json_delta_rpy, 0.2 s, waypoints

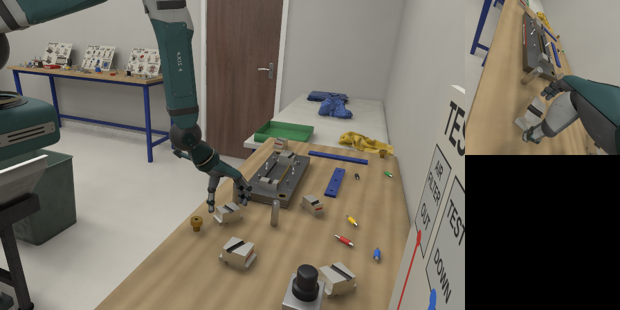R 407 -346 50, -8 -10 -99, 80 -59 0, 81, tips 15 -1 125, 21 95 126, 4 96 126. Base. Camera -292 -653 490, 86 36 -36, 40 -91 4

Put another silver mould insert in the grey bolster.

{"arm": {"position": {"x": 0.2, "y": -1.1, "z": -14.1}, "rotation": {"roll": -0.3, "pitch": 0.0, "yaw": 0.0}, "grip": 0.72, "thumb": {"thumb_x": 0.0, "thumb_y": 10.0, "thumb_z": 1.0}, "index": {"index_x": 0.0, "index_y": -7.0, "index_z": 1.0}, "middle": {"middle_x": 0.0, "middle_y": -3.7, "middle_z": 0.0}}, "base": {"forward": -0.2, "left": 0.0, "turn_left": 0.0}}
